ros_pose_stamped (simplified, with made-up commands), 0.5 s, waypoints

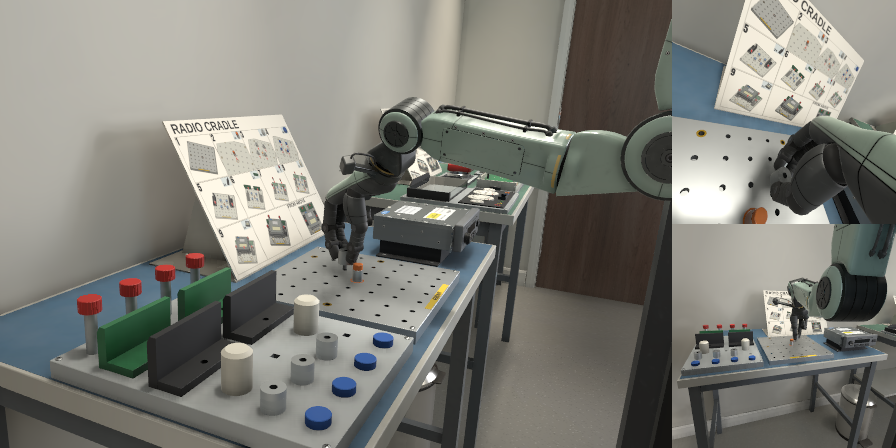R 302 -431 875, 0 0 -100, 8 -100 0, 16, tips 20 39 148, 31 74 150, 8 75 150, -13 51 67. Base. Camera 737 384 1157, -44 -87 -24, -90 44 5
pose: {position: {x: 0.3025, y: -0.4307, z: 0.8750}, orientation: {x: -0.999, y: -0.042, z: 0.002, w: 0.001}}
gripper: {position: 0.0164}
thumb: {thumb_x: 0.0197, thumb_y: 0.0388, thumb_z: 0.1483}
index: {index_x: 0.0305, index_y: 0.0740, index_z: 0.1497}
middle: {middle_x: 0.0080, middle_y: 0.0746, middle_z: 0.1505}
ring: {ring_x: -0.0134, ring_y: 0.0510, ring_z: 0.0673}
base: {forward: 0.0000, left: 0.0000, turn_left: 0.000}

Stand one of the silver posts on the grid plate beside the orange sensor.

pose: {position: {x: 0.3026, y: -0.4309, z: 0.8658}, orientation: {x: -0.999, y: -0.042, z: 0.002, w: -0.004}}
gripper: {position: 0.0014}
thumb: {thumb_x: 0.0208, thumb_y: 0.0559, thumb_z: 0.1431}
index: {index_x: 0.0298, index_y: 0.0663, index_z: 0.1467}
middle: {middle_x: 0.0074, middle_y: 0.0641, middle_z: 0.1462}
ring: {ring_x: -0.0134, ring_y: 0.0508, ring_z: 0.0677}
base: {forward: 0.0001, left: 0.0000, turn_left: 0.000}
